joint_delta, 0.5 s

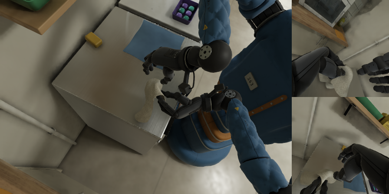R joints 134 18 -114 100 93 -100 130, 523 -144 1119, 5 -2 -100, 52 -86 5, 42, tips 17 18 124, 26 76 125, 6 76 124, -15 76 121. L joints 101 11 -107 120 17 -84 -157, 511 -87 1054, 54 -81 -22, -74 -59 32, 2, tips 16 -35 125, 24 -54 126, 6 -52 126, -13 -47 121. Torso joints 338. Camera 694 107 1618, -21 -34 -92, -94 32 9

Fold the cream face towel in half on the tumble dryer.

R540670506668421575492516t500492500i501508500m500508500r499508500 L573529433503484610481498t506461481i498523490m500512493r500500500 T502
